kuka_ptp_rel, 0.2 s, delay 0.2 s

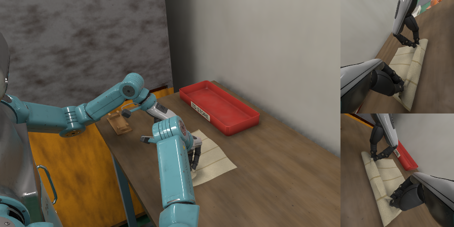R joints 68 12 -60 95 37 -82 36, 544 24 920, 0 0 -100, 87 49 0, 0, tips 15 36 125, 22 47 125, 7 47 125. L joints 49 32 -28 105 51 -86 1, 544 180 920, 0 0 -100, -80 60 0, 0, tips 13 -40 124, 22 -48 125, 6 -46 125. Torso joints 269. Base. Camera 224 -611 1547, 33 78 -52, 89 -44 -9

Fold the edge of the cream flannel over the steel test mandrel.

R: PTP_REL {A1 -0.40, A2 -0.01, A3 -0.19, A4 -0.66, A5 -0.31, A6 0.84, A7 -0.29}
R: SET_thumb({thumb_x -0.7, thumb_y -3.2, thumb_z 2.0})
R: SET_index({index_x 0.4, index_y 2.3, index_z 1.8})
L: PTP_REL {A1 -0.50, A2 -0.03, A3 -0.13, A4 -0.63, A5 -0.24, A6 0.90, A7 -0.55}
